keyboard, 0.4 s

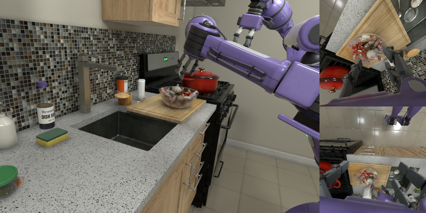R 402 37 1037, -12 99 8, -58 0 -81, 128. L 152 167 1117, -22 89 39, -87 0 -49, 68. Camera 1313, 2 31 95, 100 -6 0

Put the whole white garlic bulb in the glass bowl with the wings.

L> d5 r9 s15
